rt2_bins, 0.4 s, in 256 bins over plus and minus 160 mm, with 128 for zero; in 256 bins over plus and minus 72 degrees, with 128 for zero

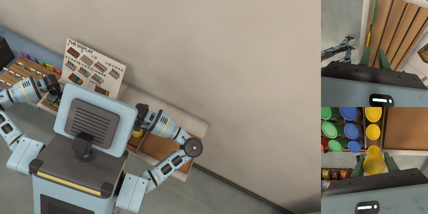R 388 -159 1053, 1 0 -100, 11 -99 0, 54. L 452 364 939, 1 0 -100, 99 -16 0, 24. Base. Camera -170 -263 2335, 50 2 -86, 28 -95 14

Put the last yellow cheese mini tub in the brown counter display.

0 125 133 97 128 128 144 148 128 128 128 128 128 128 199 128 128 128
